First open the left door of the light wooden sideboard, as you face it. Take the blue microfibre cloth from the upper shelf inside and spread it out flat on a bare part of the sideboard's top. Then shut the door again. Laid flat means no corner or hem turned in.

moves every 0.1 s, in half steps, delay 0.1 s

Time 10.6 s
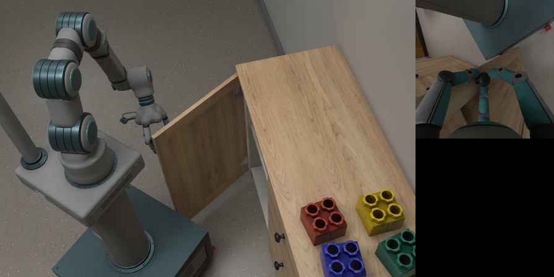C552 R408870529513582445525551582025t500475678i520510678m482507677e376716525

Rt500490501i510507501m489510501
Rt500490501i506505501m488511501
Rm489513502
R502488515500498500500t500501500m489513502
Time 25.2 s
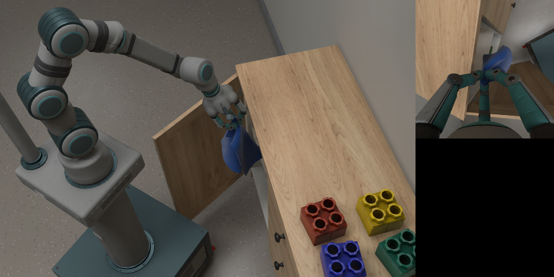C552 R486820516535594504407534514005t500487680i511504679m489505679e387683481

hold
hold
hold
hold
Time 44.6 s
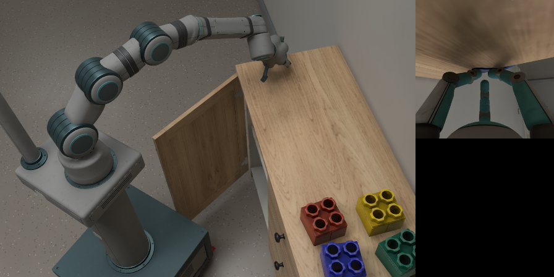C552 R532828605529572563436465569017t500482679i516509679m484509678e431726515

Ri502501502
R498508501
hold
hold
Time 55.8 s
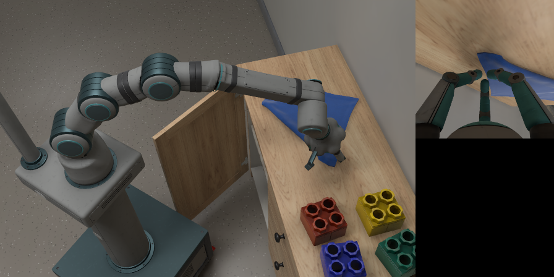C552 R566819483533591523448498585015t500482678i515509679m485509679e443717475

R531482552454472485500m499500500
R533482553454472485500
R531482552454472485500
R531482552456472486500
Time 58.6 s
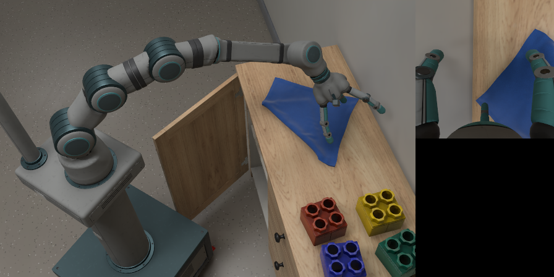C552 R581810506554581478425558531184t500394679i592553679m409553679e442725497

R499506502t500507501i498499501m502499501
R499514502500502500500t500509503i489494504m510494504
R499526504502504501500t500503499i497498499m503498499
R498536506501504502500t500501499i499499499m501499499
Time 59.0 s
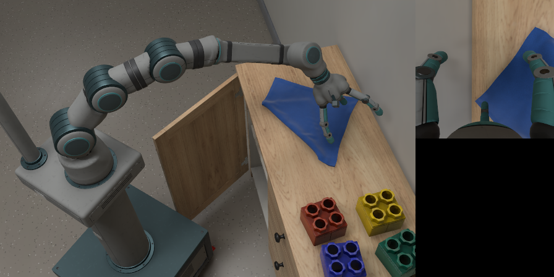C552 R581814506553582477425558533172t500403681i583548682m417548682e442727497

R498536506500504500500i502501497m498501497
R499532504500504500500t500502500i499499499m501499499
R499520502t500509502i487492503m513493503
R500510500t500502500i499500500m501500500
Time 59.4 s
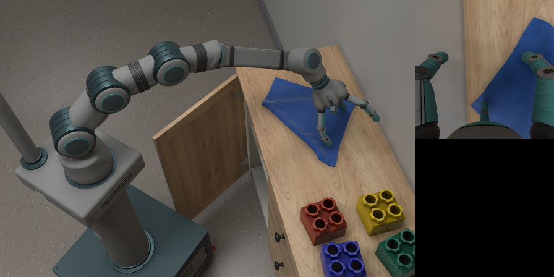C552 R581821507552582476426557535162t500408680i578545681m422545681e444731498

R500506500t500509501i488493502m512493502
Rt500497499i503502499m497502499
Rt500504501i493496501m507496501
Rt500495499i507504498m493504498
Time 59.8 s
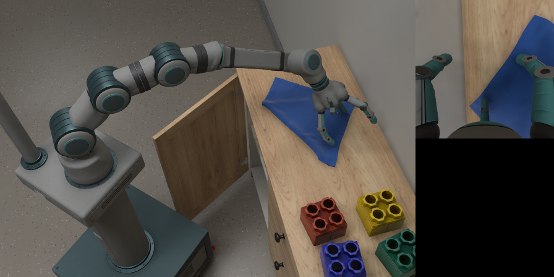C552 R581821507552582476426557535159t500409680i576544681m424544681e444732499

R500500500m494503498
R500506500
R500512500t500498499
hold
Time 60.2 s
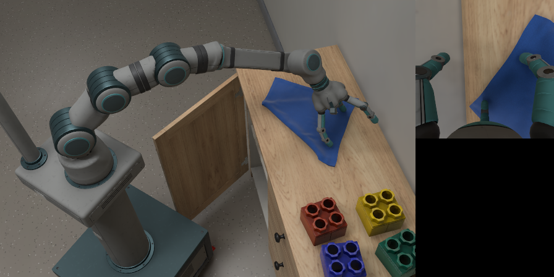C552 R581823507552582476426557535168t500406679i581547679m419547679e444732499

R501502498
R500504500
R500506500i501501500
hold
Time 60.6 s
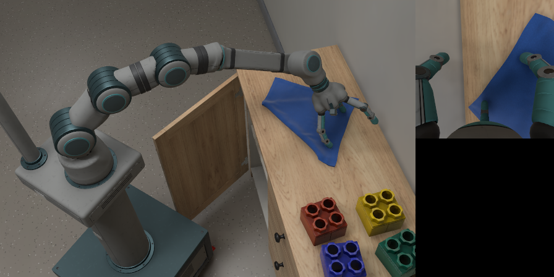C552 R581823507552582476426557535169t500405679i582547679m418547679e444733499

Rm500501500
hold
Ri501502499
hold
R498506499
R494506498500498500500
R488508497502494501500m499501500
R478510496501488502500
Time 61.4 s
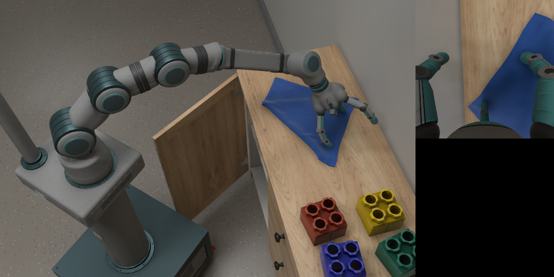C552 R580823507552582478425557533169t500405679i582546679m418547679e444731498

R462512493500480506500m500502499
R450512492502476507500i501504499
R440512491502472507500i501504500
R436512492502468509500i501505500m501504500
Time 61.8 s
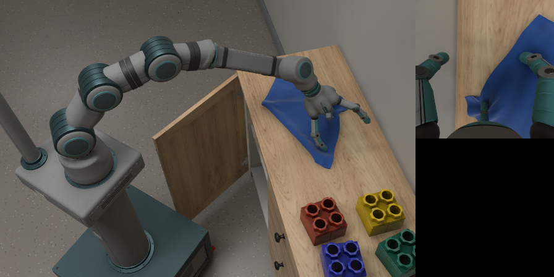C552 R569824506552585489417553517169t500405679i581545679m418546678e438720494

R431512493501470511500
R429512494501474511500i502506499
R424514495501476511500
R418514495501480513500
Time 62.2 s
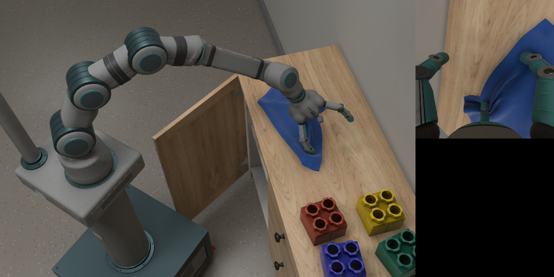C552 R554824506547588500412547501169t500405679i582547679m418546679e430709491

R413514498501482513500m500504500
R412514502499484512500i501505499
R412514502499486512500
R413514500499486512500i500504500m499504500
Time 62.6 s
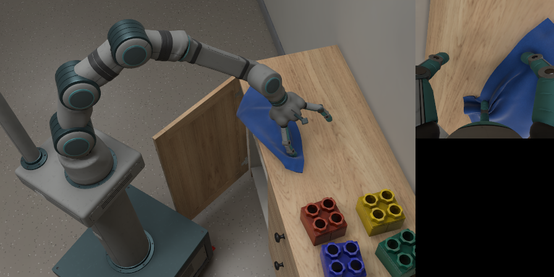C552 R538825507541591504409542491170t500405679i583549678m419547679e421700488

R418514497499488512500
R426514498499492510500m499504499
R437514497500494508500i499502500m500504499
R449514496
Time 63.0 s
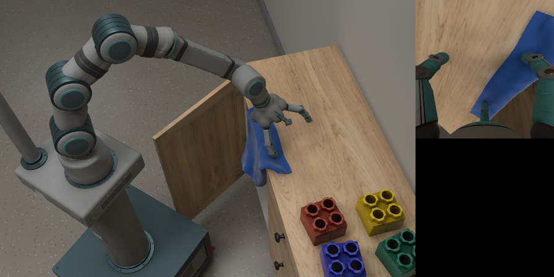C552 R523826507535593506408536485172t500405679i584549679m417548679e414694487

R464512496i498502500
R478512496
R488512499499500502500i498502500
Rm501502500
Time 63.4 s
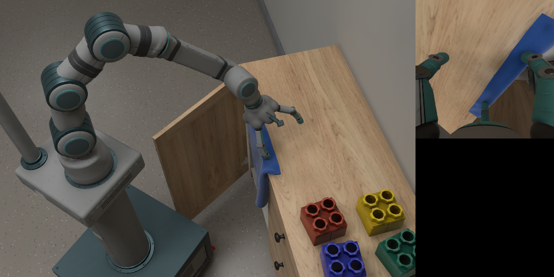C552 R518826506534594506408535484171t500405679i583548679m417548678e412693486

R494510498i498503500
hold
hold
Ri497502501m501501501
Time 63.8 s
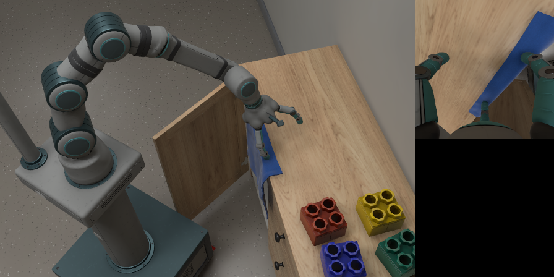C552 R518826506534594506407534484171t500405679i583548678m417548678e412693486

hold
hold
Rm502501500
Rm502501500
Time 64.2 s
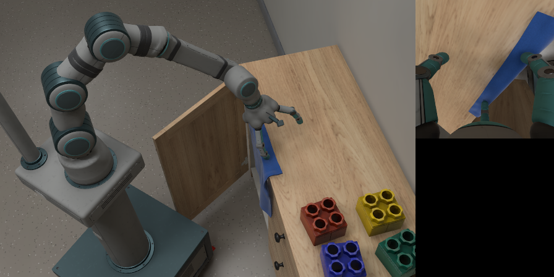C552 R518826506534594506407534484171t500405679i583548679m417548679e412693486

hold
hold
hold
hold
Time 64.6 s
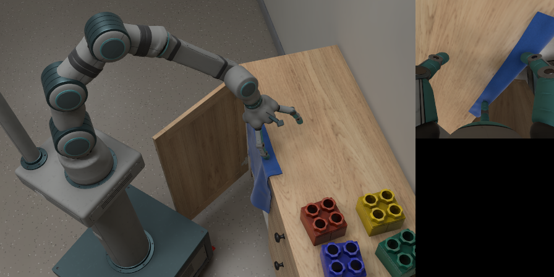C552 R518826506534594506407534484171t500405679i583548679m417548679e412693486

hold
Ri497501500m503500501
hold
Ri496501500
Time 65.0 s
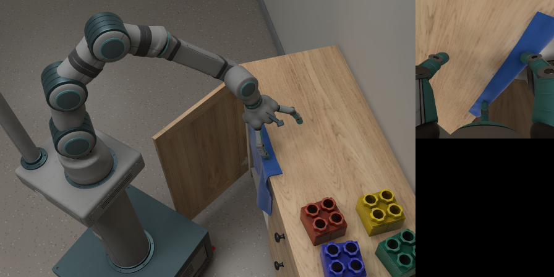C552 R518826506534594506407534484171t500405679i582548678m418548679e412693486

R496510499
hold
Ri497501501
hold
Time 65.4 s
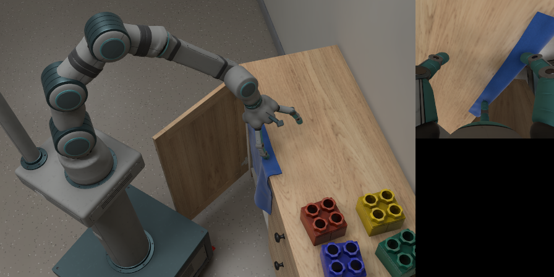C552 R518826506534594506407534484170t500405679i582547678m418547679e412693486

hold
hold
Ri497501501
hold
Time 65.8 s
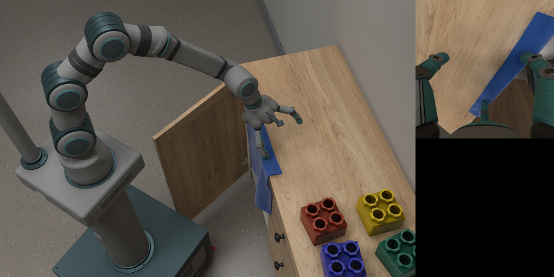C552 R518826506533594506407534484170t500405679i582547679m418547679e412693486

hold
Rm503501500
Ri497501501
hold
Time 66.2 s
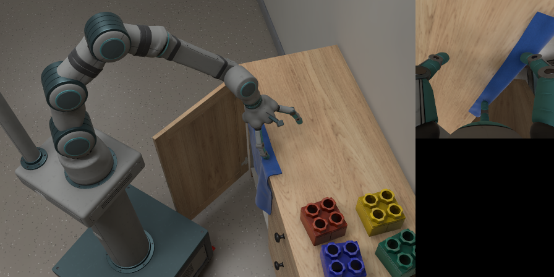C552 R518826506533594506407534484170t500405679i582547679m418547679e412693486

hold
hold
hold
hold
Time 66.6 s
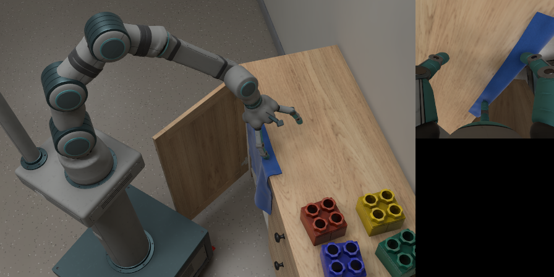C552 R518826506534594506407534484170t500405679i582547679m418547678e412693486

Rm503501501
hold
hold
hold
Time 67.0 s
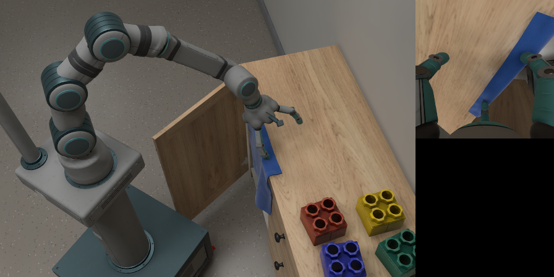C552 R518826506534594506407534484170t500405679i582548679m418547679e412693486

hold
hold
hold
hold
hold
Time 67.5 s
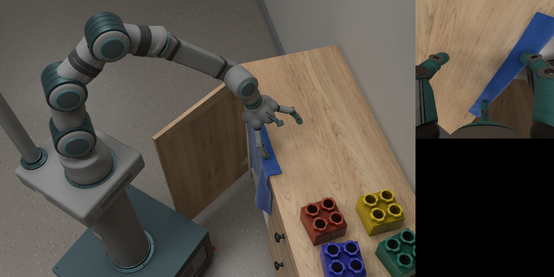C552 R518826506534594506407534484170t500405679i582548679m418547679e412693486

hold
hold
hold
hold
Rm504500501
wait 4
R504510501
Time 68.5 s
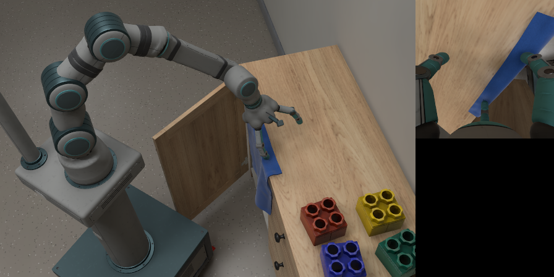C552 R518826506533594506407534484170t500405679i582548679m418547679e412693486

R512510503501500496500i496500500
R526508505502500494500
R541508510502500492500i496498501
R554508513501500488500
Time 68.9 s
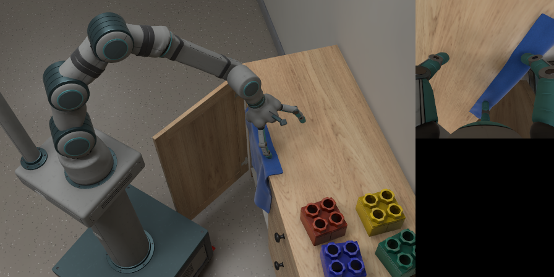C552 R525826508536593506408536484170t500405679i581549678m419550679e415695487

R564506516502500486500i497497502m502497502
R570506516502502486500
R574506517502502484500m502496501
R574506517502500484500i497497501m502497501
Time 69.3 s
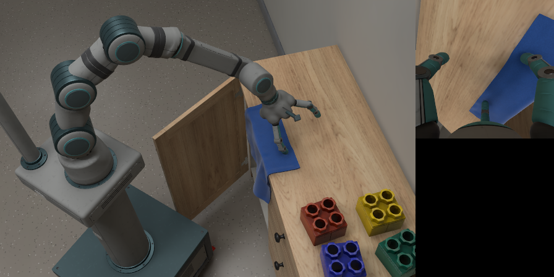C552 R538825511542590507411543485170t500405679i581548679m418548679e421700490

R574506517502500484500i498497501m502497501
R574506517503500482500
R572506516503500482500
R568506515503500482500m502500500
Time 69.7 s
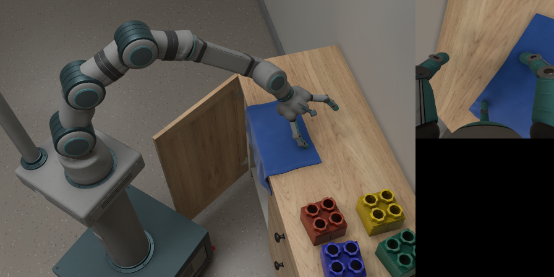C552 R556824516551585509416552486168t500405679i581546679m418545680e429707492

R567504515504500480500i498500501
R566504517504500480500m502501500
R566504517504500480500i498501500
R564506516504500480500m501502500
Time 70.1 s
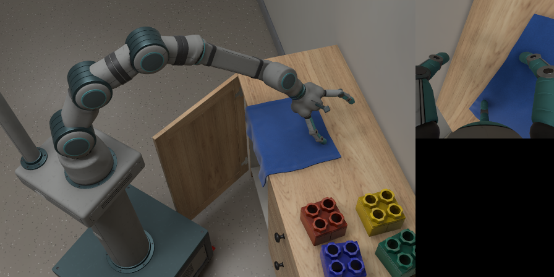C552 R568823519560579510422561487168t500405679i581545679m419546679e434714493

R562506516503500482500i498502500
R562506516503500482500i499502500
R561506513503500482500m501502500
R551506510502500484500i500503500m500503500
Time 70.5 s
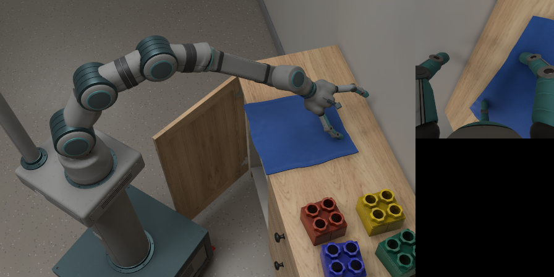C552 R581822523568572511429569488168t500405679i581546679m419546679e438724494

R543506508504500487500
R532506505503500490500
R522508502
R512510501501500496500
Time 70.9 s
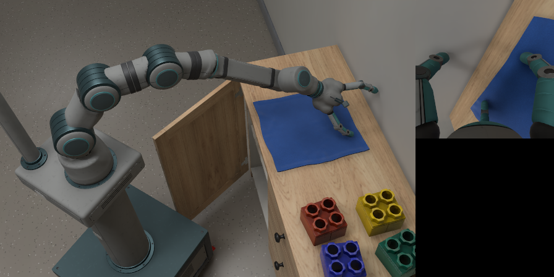C552 R588822524572568512433573489170t500405679i582547679m418547679e440730494

R506510500501500496500i499503500
hold
hold
R498496499
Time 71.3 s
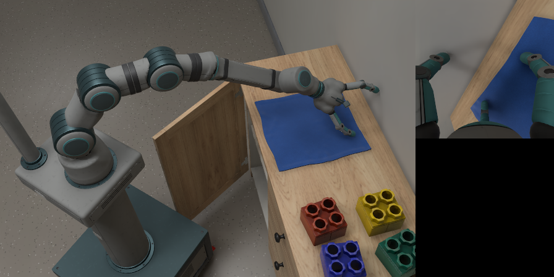C552 R588821524573567512434574489169t500406679i582547679m418547679e440731494

R494484498t500505500i494499500m505499500
R488476497502502499500t500512500i490494500m510494500
R478470496502504499500i491493500
R466460495504508499500t500508500i491493500m509493500
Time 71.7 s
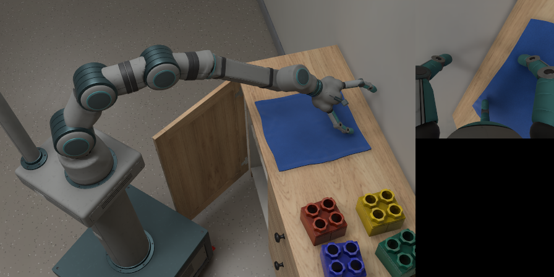C552 R584816524574566512434575492148t500417679i572542679m427542679e436728492

R455452496507510498500t500504500i490493500m510494500e452462486
R447456495509512498500t500504500i490494500m510494500e447460483
R440470500508514500500t500505500i490494500m510494500e444470486
R437478503508516500500t500508500i490494500m510494500e443476488
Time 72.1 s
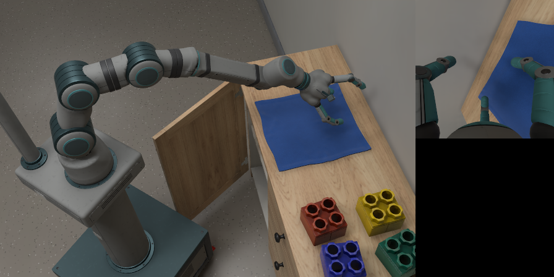C552 R572807523576565508435576503125t500423679i560535679m439535679e424721489

R434482506511516499500t500509500i490494500m510494500e441478487
R424492510511518499500t500509500i490494500m510494500e439480487
R417502514511518499500t500508500i490494500m510494500e441480489
R408506516513522499500t500509500i496497500m504497500e438474491
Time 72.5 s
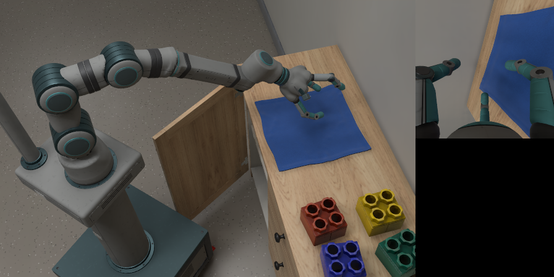C552 R558806525578563503437576516103t500432679i550529679m450529679e411717486

R395506518515524498500t500511500i495497500m505497500e438466493
R388506520517526499500t500512500m504498500e436464492
R386508522517526499500t500502500i495498499m505498499
R384508521515528500500t500503500i499499500m502499500
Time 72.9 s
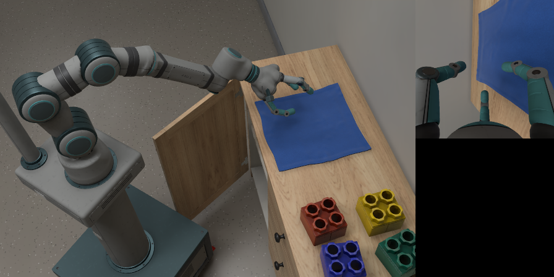C552 R534807529579561496444574537087t500444679i545526679m455526679e396711484

R382510521515528500500t500506499i493496498m507496498e447470497
R382508521517528499500t500515497i484491496m516491496
R380508520517530499500t500502500i499499500m501499500
R380506520516530501500i506504502m494504502
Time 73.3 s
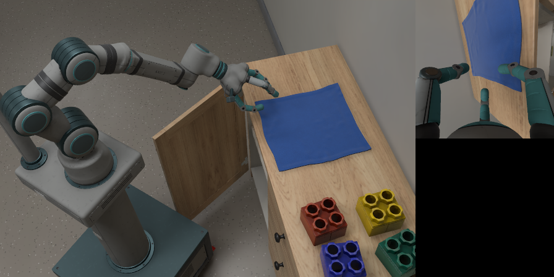C552 R508808533579560488456569558065t500454677i535520676m465520676e384707482

R380508520515528500500
R380508520515528500500
R380508520516530501500i502501500m498501500
R380506520516530501500
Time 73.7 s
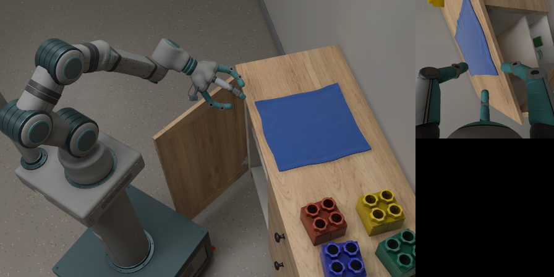C552 R478810538576561478473560576083t500448679i544526679m456526679e376704480

R380506520515530500500
R383508523515530500500
R386512528515530500500e487506517
R392520538515528500500
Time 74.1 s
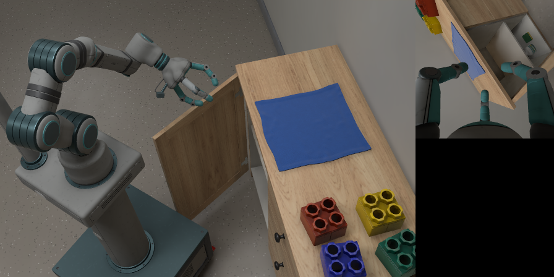C552 R453812544572563470492550586084t500448679i545526679m455526679e372704481

R404530552515526500500
R420540563512524501500
R432544570512522501500
R441550570510518501500
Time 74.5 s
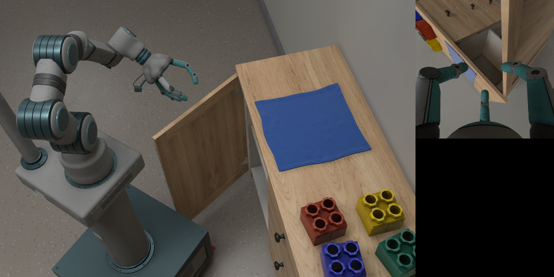C552 R438819556568564465507542591084t500448679i545526679m455526679e371710495

R451562561508516502500
R464572546508512502500
R480584526506506502500
R493592509
